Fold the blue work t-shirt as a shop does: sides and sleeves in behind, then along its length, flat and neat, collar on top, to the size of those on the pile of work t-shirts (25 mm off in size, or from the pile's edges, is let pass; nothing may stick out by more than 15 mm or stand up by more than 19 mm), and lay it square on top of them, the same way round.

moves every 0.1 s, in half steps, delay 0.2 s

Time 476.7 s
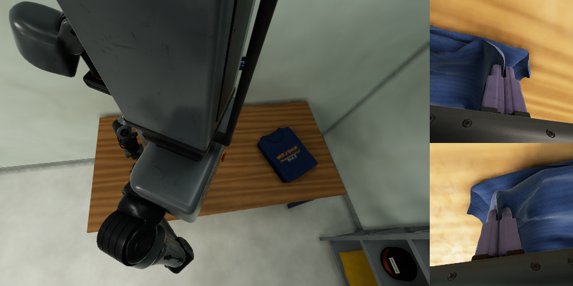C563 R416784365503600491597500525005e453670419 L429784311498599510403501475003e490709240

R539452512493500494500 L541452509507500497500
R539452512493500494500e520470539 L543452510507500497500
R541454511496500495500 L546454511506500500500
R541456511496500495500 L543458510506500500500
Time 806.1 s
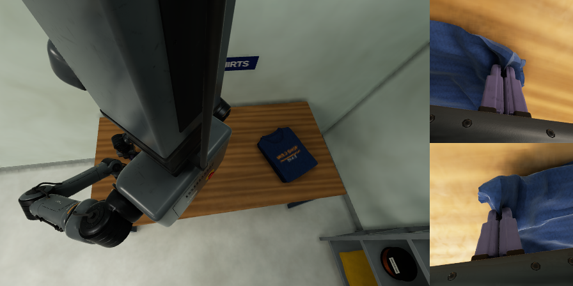C563 R398798371500600500597500525005e485729369 L411797327500600500403500475005e368685283

R510474503 L510474503
R507474501 L510474503
R507474501 L510474503
R509478501 L508478503e497488510
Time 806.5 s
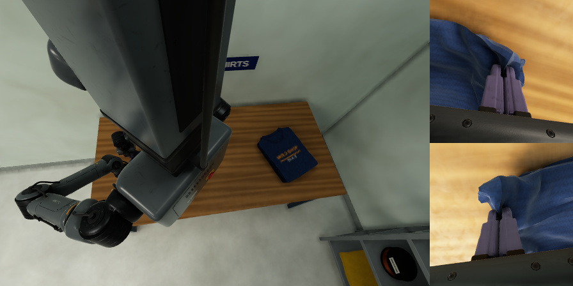C563 R400791372500600500597500526005e487730366 L414791328500600500403500475005e367683284

R508480503 L510480503e498488512
R506482504 L510484503e497490508
R505488502 L506488504
hold
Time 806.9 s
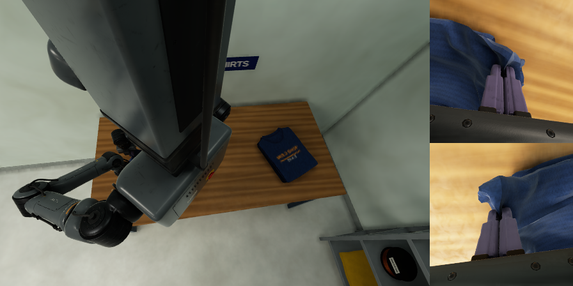C563 R402786372500600500597500525005e488730363 L416786329500600500403500475005e367681286

hold
R500500500
hold
hold
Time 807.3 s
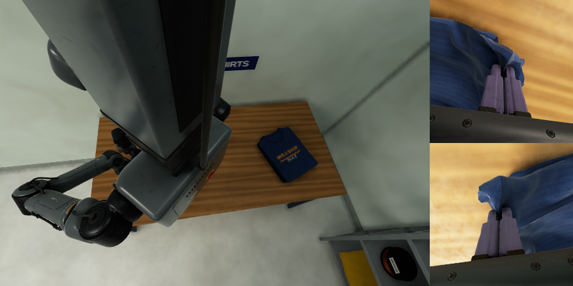C563 R403785372501600500597499525005e489730363 L416785329500600500403500475005e367681286

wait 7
Re489496500
hold
Re483494501
hold
hold
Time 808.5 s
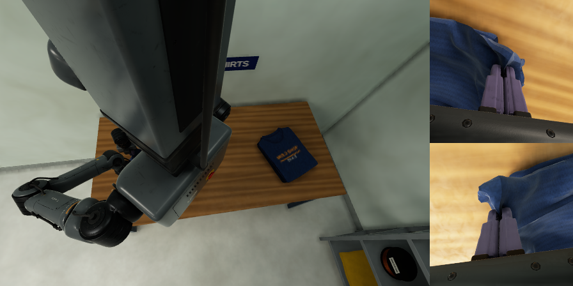C563 R403785372501600500597499525005e486730363 L416785329500600500403500475005e367681286

R500500500
hold
hold
hold
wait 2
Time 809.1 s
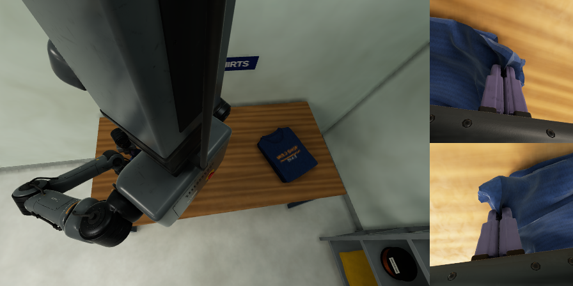C563 R403785372501600500597499525005e486729363 L416785329500600500403500475005e367681286

hold
Re513504499
hold
Re520506501
hold
Re518506501
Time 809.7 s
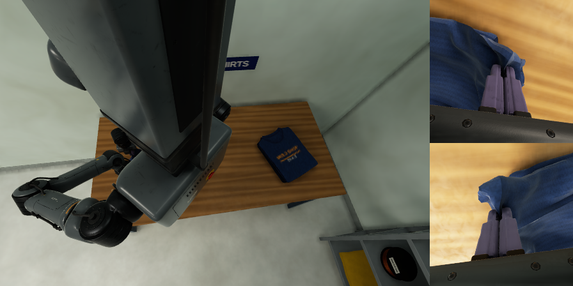C563 R403785372501600500597499525005e488730363 L416785329500600500403500475005e367681286

hold
Re514506503
hold
L502498499
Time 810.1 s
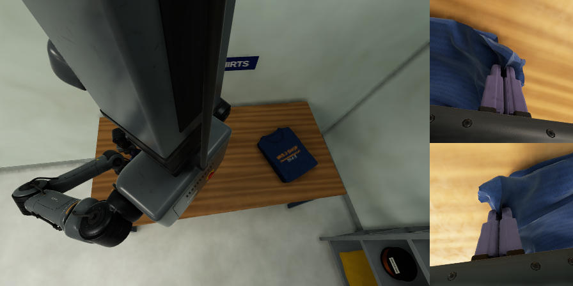C563 R403785372501600500597499526005e491731363 L416785329500600500403500475005e367681286

R503492501 L504492500
R508486503e514504503 L508486503
R512482504e518504501 L512482504
R517478504501500502500 L517480504
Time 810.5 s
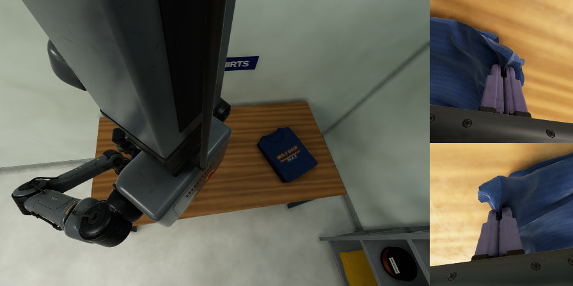C563 R403784373501600500597500525005e493732363 L417783329500600500403500475005e367680287

R518476506 L519478505
R520476507 L522476506
R520474507 L523474508
R522474506 L523474508
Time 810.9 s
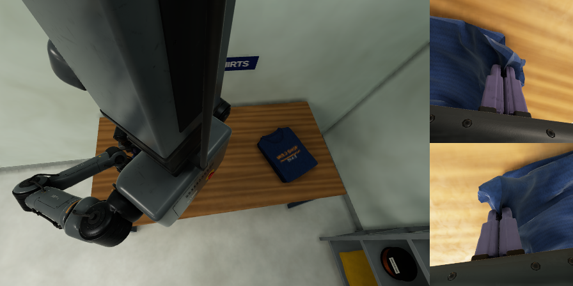C563 R407778374500600500597500525005e497733363 L421778330500600500403500475005e367679290

R524474505 L526474506
R526474506 L526474506
R527476508 L527476508
R527478508 L529478508e508480536
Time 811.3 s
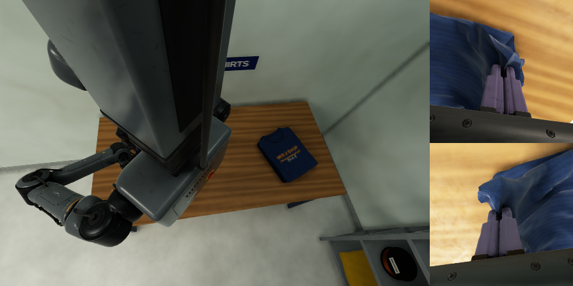C563 R413772375500600500597500525005e501733362 L427772332500600500403500475005e369678295

R529478508 L529476508e509466544
R529478508 L529478508e510472541
R527480508 L529480508e515474541
R526482506 L528482506e515468541
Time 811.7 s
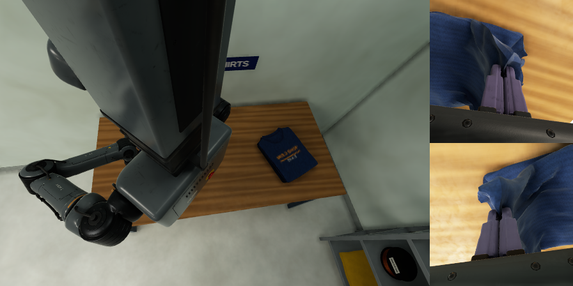C563 R419767377500600500597500526005e505734360 L433767334500600500403500475005e371673304

R526484506 L525484507e514474535
R524488505 L524486505e515490526
R522490506 L524488505e510496520
R519490505 L519490505
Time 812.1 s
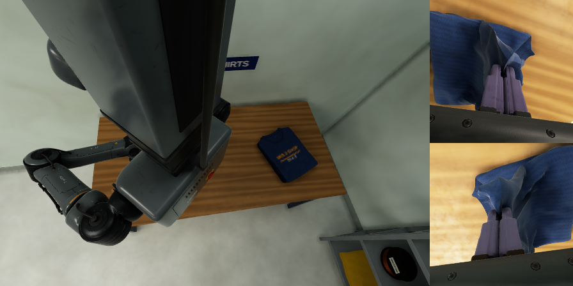C563 R425764378500600500597500526005e509734359 L439764335500600500403500475005e375668312

R512494502 L510494503
hold
hold
hold
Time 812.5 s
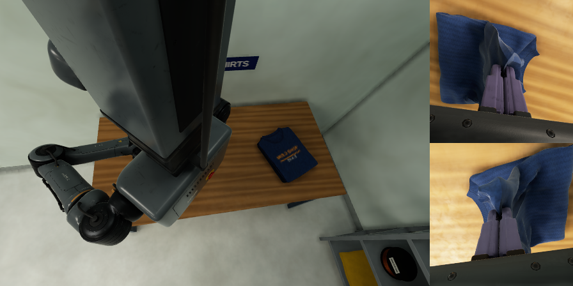C563 R428763379500600500597500525005e511735358 L441763336500600500403500475005e377668314

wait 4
L500502500
Re504490498 Le499498498
Re506482500 Le500494496
R500502500e509476501 Le502492495
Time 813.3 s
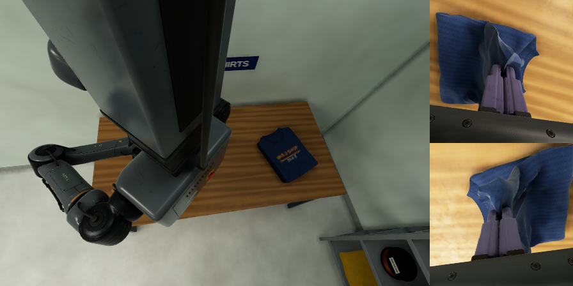C563 R427763379500600500597500525005e511734358 L441763336500600500403500475005e377668314

Re510472503 Le502490495
Re510466503 Le503488497
Re510464503 Le504486494
Re510462504 Le504484494
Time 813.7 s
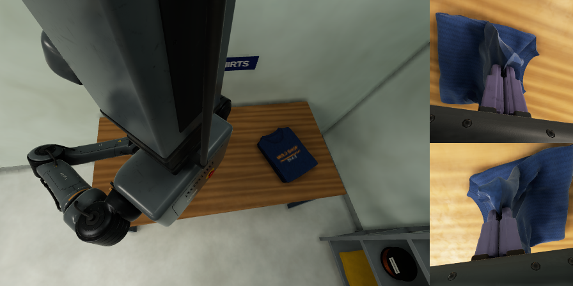C563 R427763379500600500597500525005e513728358 L441763336500600500403500475005e377665313

Re510460504 Le504484494
Re508460503 Le506484493
Re506460504 Le506482493
Re506464504 Le506484493
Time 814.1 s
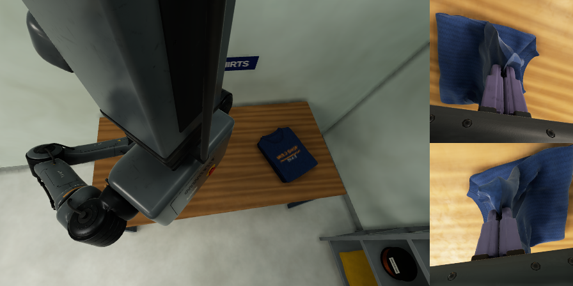C563 R427763379500600500597500525005e515719359 L441763336500600500403500475005e379662312

Re504468505 Le504486494
Re503474503 L500498500e503486497
R499498503e502480504 Le503488497
Re501486502
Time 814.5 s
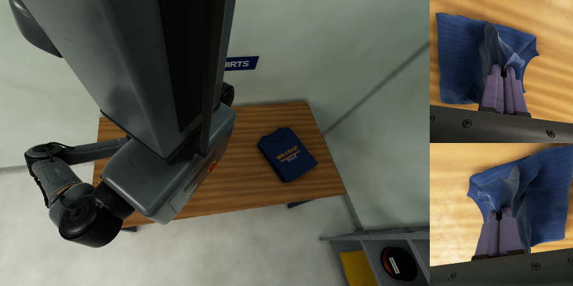C563 R427763379500600500597500525005e516712360 L441763336500600500403500475005e380659311

R500498500
hold
hold
hold
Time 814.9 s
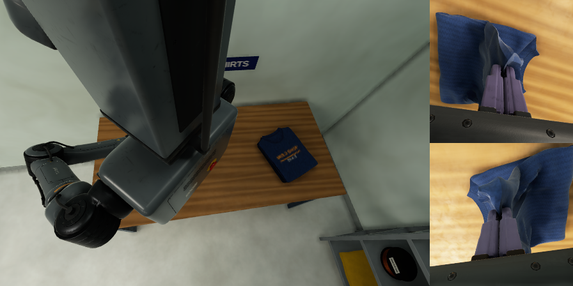C563 R427763379500600500597500525005e516710361 L441763336500600500403500475005e381658311

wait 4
R498498501 L498500501 B499500501
R496498502500502500500 L496500502 B498499502
R496500502 L494500502 B497498502
R495500504 L493498503502502499500 B496497503
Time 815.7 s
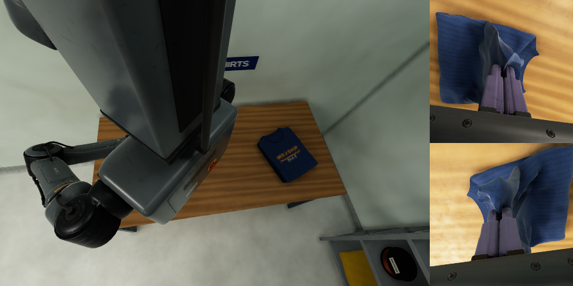C563 R427763379500600500597500525005e516710361 L441763336500600500403500475005e381658310

R493500505500502500500 L490498502 B495496505
R491500504 L488500503500502500500 B494495506
R490500506501504502500 L487500505500504500500 B493494507
R488500507 L483500507 B492494508
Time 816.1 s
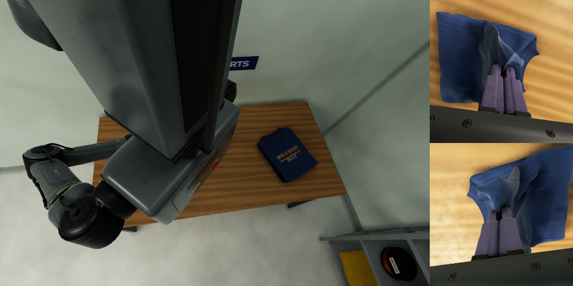C563 R427763379500600500597500525005e516710362 L441762335500600500403500475005e382657308

R486500508500504500500 L481500506500504500500 B491493509
R485498506500504500500 L478500505 B491493509
R486498508500504500500 L479500506500504500500 B490492510
R482500509500504500500 L477500507500504500500 B489492511
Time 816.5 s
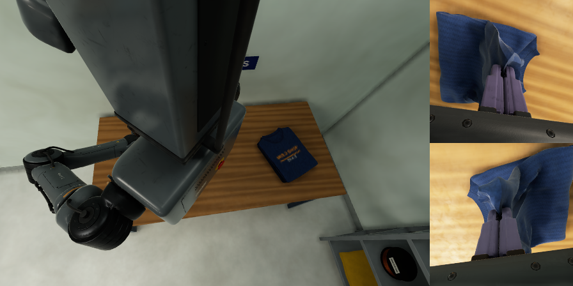C563 R427763379500600500597500525005e517710363 L441763336500600500403500475005e385656304

R482500509500504500500 L475500508500504500500e493484499 B488491511
R482500509500504500500 L475500508500506500500 B488491511
R481500512500506500500 L475500508500506500500 B488490512
R480500510 L473500507500504500500 B487490513
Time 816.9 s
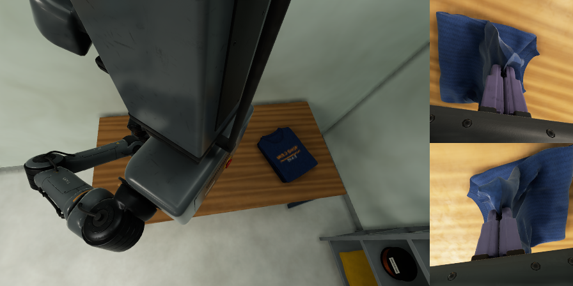C563 R427763379500600500597500525005e517709365 L441763336500600500403500475005e390653300

R480498510501504502500 L473500509500504500500 B487490513
R480498510501506502500 L473500509500506500500 B487490512
R481500512500506500500 L471498510500506500500 B487490512
R481500512500504500500 L471498510500504500500 B487490513
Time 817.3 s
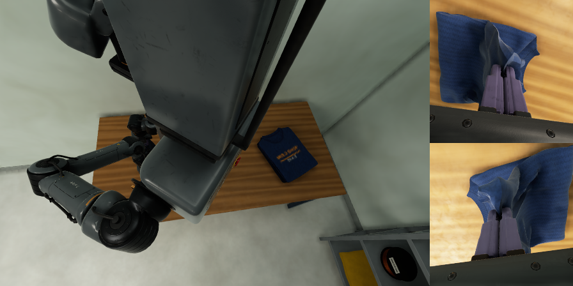C563 R427763379500600500597500525005e517709368 L441763336500600500403500475005e396651294

R480500510500504500500 L473500509500504500500 B487490513
R480498510500506500500 L475500508500506500500 B488491512
R482500509500506500500 L475500508500506500500 B488491511
R482500509 L474500506500504500500e496486502 B488491511
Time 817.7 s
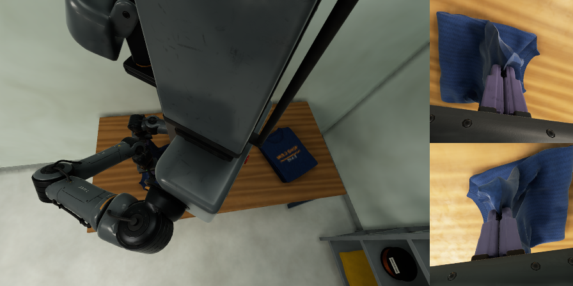C563 R427763379500600500597500525005e517708370 L442763336500600500403500475005e403649290

R485500511500504500500 L479500506500504500500e497486503 B489492511
R486498508 L479500506500504500500e498494501 B490492510
R483498507501504502500 L479500506500504500500 B491493509
R488500507500504500500 L481500508 B491493508
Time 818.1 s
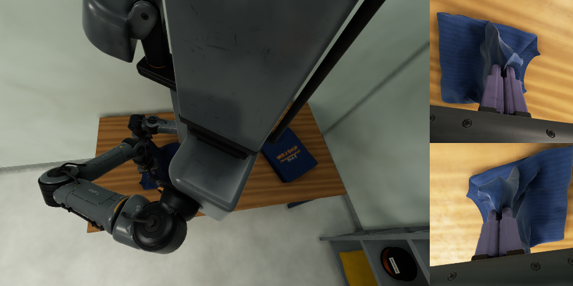C563 R428763379500600500597500525005e518707372 L442763336500600500403500475005e409647287

R490500506498504501500 L483500505500502500500 B492494508
R489500505 L486500503500502500500 B493495507
R489500505500502500500 L488498503500502500500 B494496506
R491498504 L488498503500502500500 B495496505
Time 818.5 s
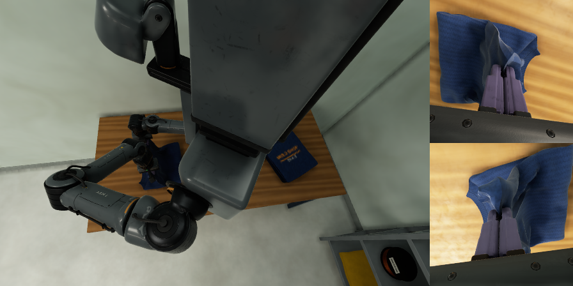C563 R428763379500600500597500525005e518706373 L442763336500600500403500475005e414647285

R495500504 L493500503500502500500 B496497503
R497500503500502500500 L496500502 B498498502
R498500501 L498500501 B499499501
hold
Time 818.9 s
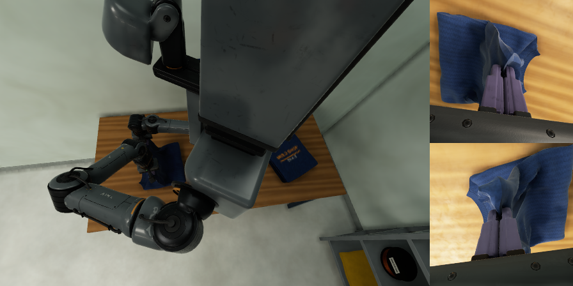C563 R428763379500600500597500525005e518706374 L442763336500600500403500475005e416646284

hold
L500500500
hold
hold
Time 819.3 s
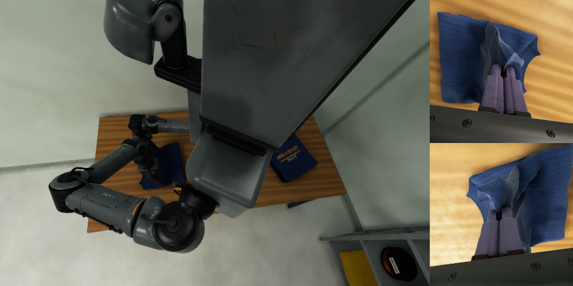C563 R428763379500600500597500525005e518706374 L442763336500600500403500475005e416646284

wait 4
R507494501 L507494501
R514490503 L514490503
R519488503 L518488506
R519486505 L518486506
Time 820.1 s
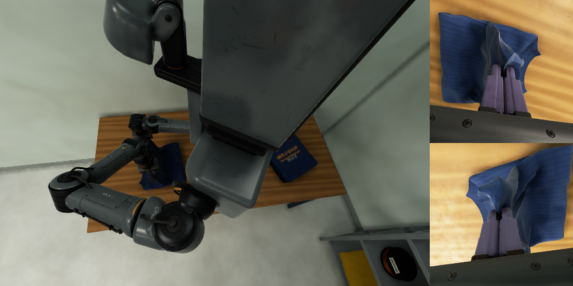C563 R429762380500600500597500525005e520706373 L443761336501600500403501475005e416646285

R519484505 L519484505
R522484506 L524484505
R525484507 L526484506
R526484506 L526484506
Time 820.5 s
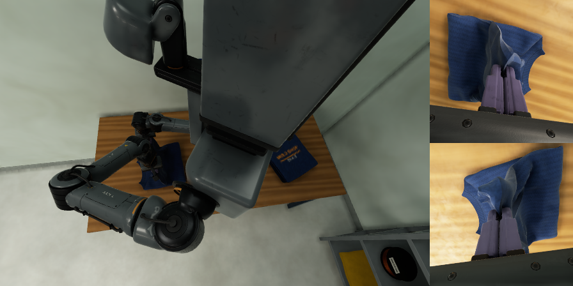C563 R434758381500600500597500525005e524708373 L448758338500600500403500475005e416645286

R528484506 L528484506
R529484508 L531482507
R532484509 L532482509
R532482509500498500500 L532484509
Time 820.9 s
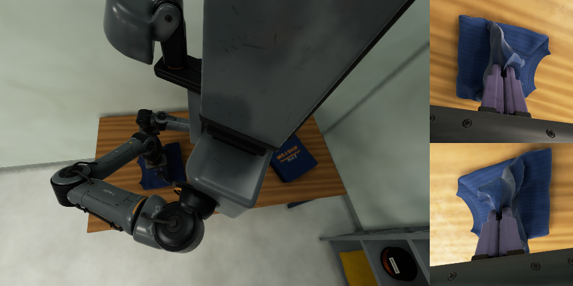C563 R440755382500600500597500525005e529709372 L454754339500600500403500475005e417645289

R532484509 L533486508e510496524
R533486508 L534486510e511496526
R536486509 L536486509e510496524
R538486508 L536486509
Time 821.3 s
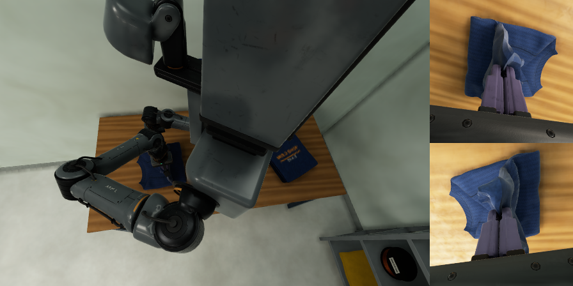C563 R447751384500600500597500525005e536710371 L461751341500600500403500475005e419644294

R538488508 L536486509
R536488509 L539488510
R537488511 L541488509
R539488510 L541488509
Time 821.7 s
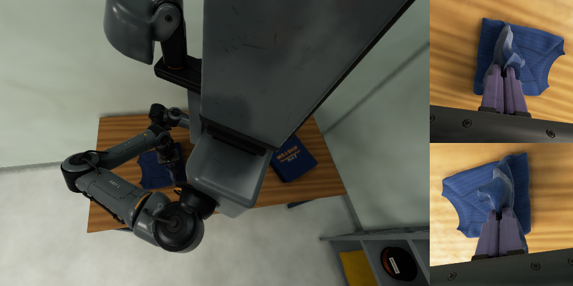C563 R455748386500600500597500525005e543710369 L469748343500600500403500475005e422644299

R539490510 L539490510
R539492510 L539492510
R539492510 L537492511
R539494510 L539492510
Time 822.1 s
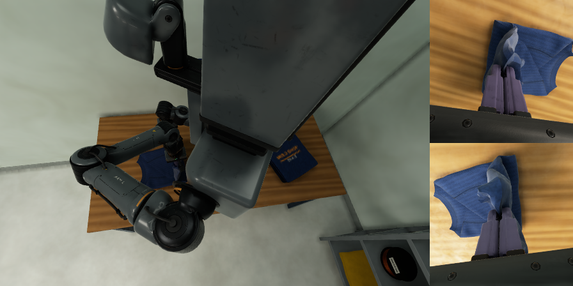C563 R464746388500600500597500525005e550710366 L478746345500600500403500475005e425645305

R536496509 L538494508
R536496509 L536498509
R536496509 L534498510
R534498510 L534498510
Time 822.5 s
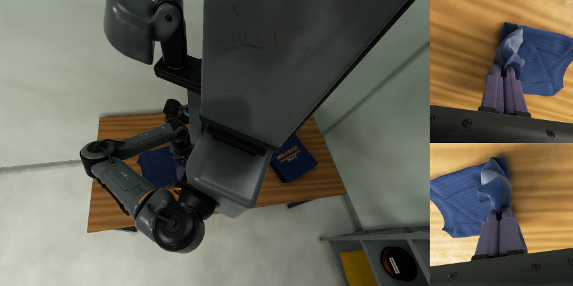C563 R472745391500600500597500525005e557709363 L486745347500600500403500475005e430647310

R532498509 L532498509e524500527
R531498507e528494495 L531498507
R529500508e526492496 L529498508
R529500508e522492491 L529498508
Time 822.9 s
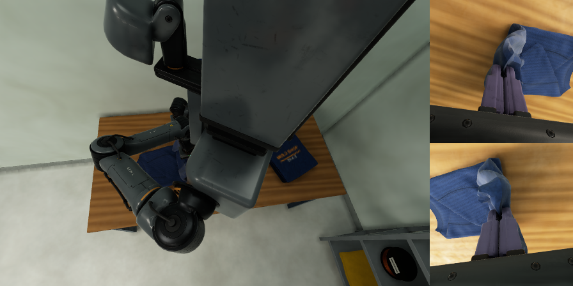C563 R480744393500600500597500525005e563707361 L493744349500600500403500475005e435647316

R526498506e519492488 L526498506
R524498505e517494489 L524500505
R519500505e515494489 L520500507
R519502503e513494490 L518500506
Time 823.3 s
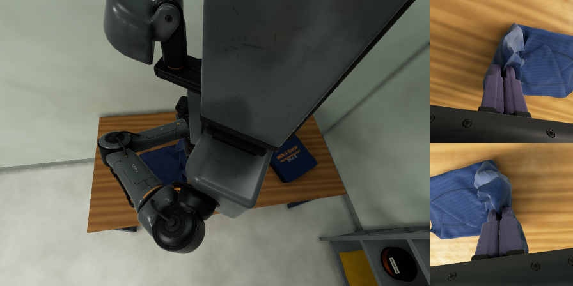C563 R485744394500600500597500525005e567706359 L499744351500600500403500475005e439649319

R512500504e508496493 L512498502
Re501500497
L500500500
hold
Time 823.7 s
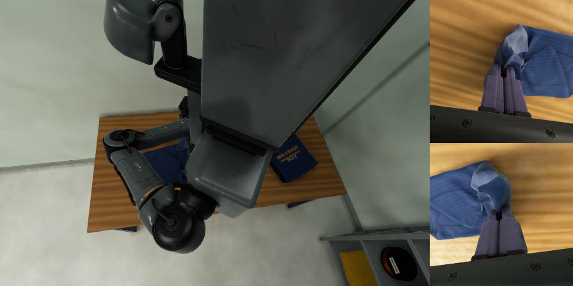C563 R488744395500600500597500525005e569705357 L502744351500600500403500475005e441649321

hold
hold
hold
hold
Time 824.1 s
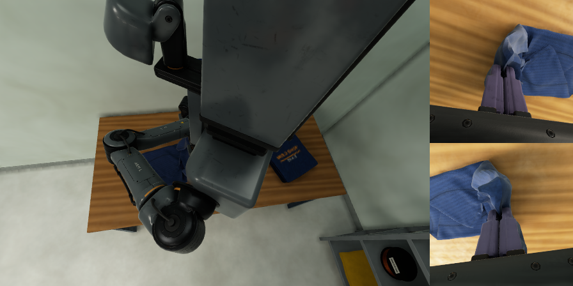C563 R488744395500600500597500525005e569705357 L502744352500600500403500475005e441649321

hold
R503496501 L503496501
R504492500 L505492502
R507490501 L508490503
R510490503 L510490503
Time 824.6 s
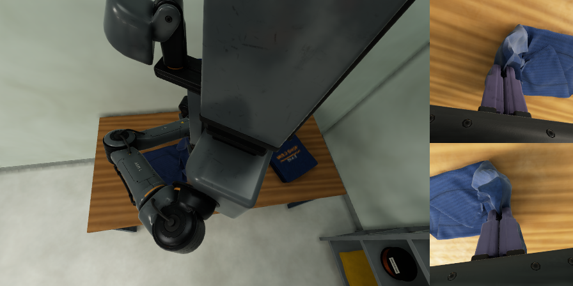C563 R489743395500600500597500525005e569705357 L502743352500600500403500475005e441649321

R510488503 L510488503
R510486503 L510486503
R510486504 L510486503
R512486504 L512486504
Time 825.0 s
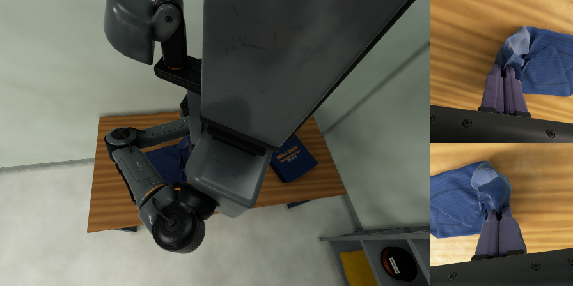C563 R491741395500600500597500525005e570704356 L505741352500600500403500475005e442648323

R512486502 L512486504
R512486502 L510486503
R510486503 L510488503
R508488503 L510490503501498502500
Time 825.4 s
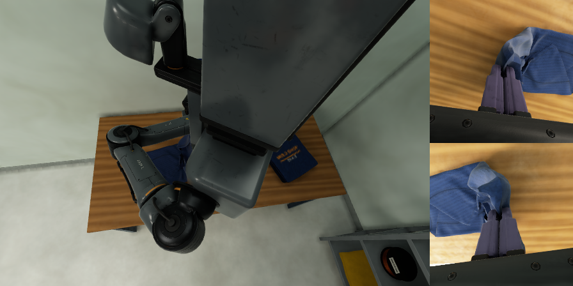C563 R493737396500600500597500525005e571704354 L507737353500600500403500475005e444647324

R508490503 L508490503e508508503
R507492501 L505492502e506516498
L504496500e502506499
Le503500501
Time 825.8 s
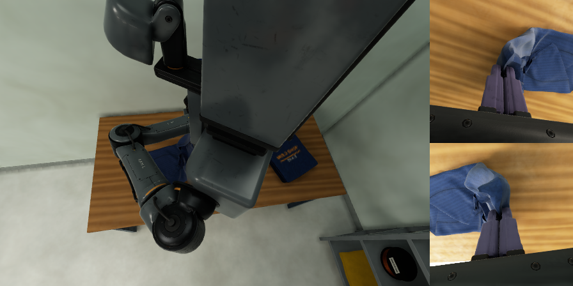C563 R495735397500600500597500525005e571703353 L509735354500600500403500474005e445648325

hold
hold
hold
hold
hold
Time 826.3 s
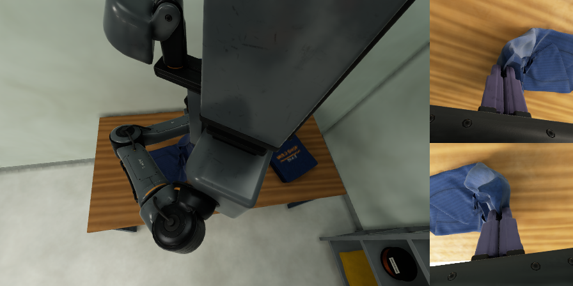C563 R495735397500600500597500525005e571703353 L509735354500600500403500474005e446648325

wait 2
L498500501
R496500502 L496500500 B499499500
R494500500 L493500499 B497498500
R491498499 L493498499 B496498500
R488498498 L491498499 B495497500
R484500498 L484500498 B494496500
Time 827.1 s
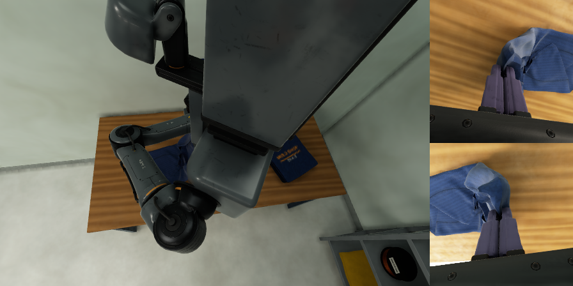C563 R495735397500600500597500525005e571704354 L509735354500600500403500474005e446648324

R484500498 L482500499 B493495500
R481500497 L481500497 B491495500
R477500496 L477500496 B490494501
R476500495 L474500495 B489494501
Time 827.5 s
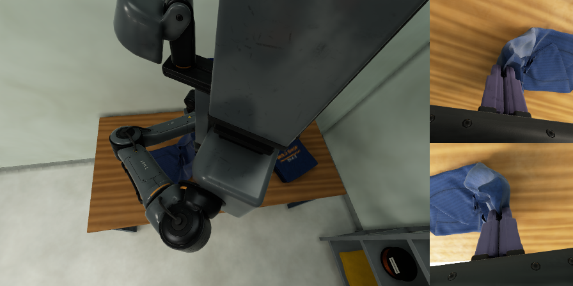C563 R495735397500600500597500525005e572705357 L509735354500600500403500474005e447647323

R472498496 L472500496 B489493500
R472500496 L472500496 B488492500
R471500497 L471500497 B487492500
R471500497 L471500497 B487492500
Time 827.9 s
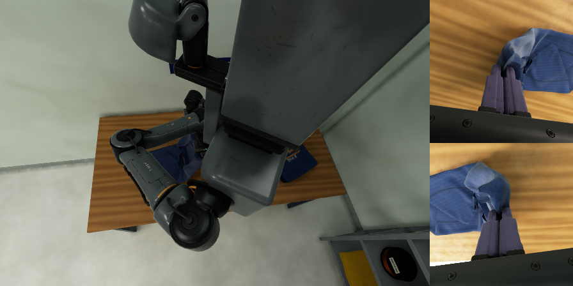C563 R495735397500600500597500525005e574707361 L509735354500600500403500474005e448647320

R468500496 L470500495 B487492500
R466498497 L468500496 B486492500
R468500496 L468500496 B486491500
R469500493 L467500494 B486491501
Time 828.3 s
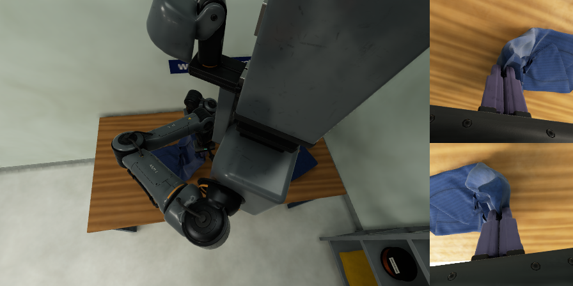C563 R495735397500600500597500526005e575708365 L509735354500600500403500474005e450646316

R469498498 L466500497 B487492501
R468500496500502500500 L468500496 B487492500
R468500496 L471500497 B487492500
R472500496 L473500498500502500500 B487492500
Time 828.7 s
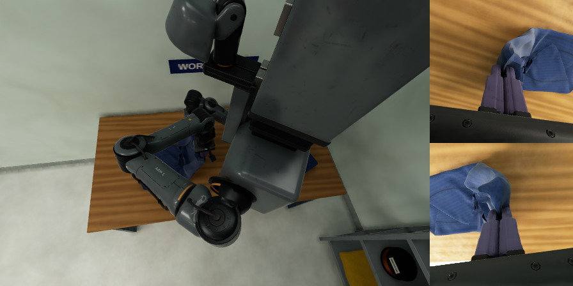C563 R494735396500600500597500525005e575709369 L508735353499600500403500474005e453645312

R474500495 L472500496 B488493500
R474500495 L472498496 B489493500
R475498497 L475498497 B490494500
R478498498 L480500498 B491494500
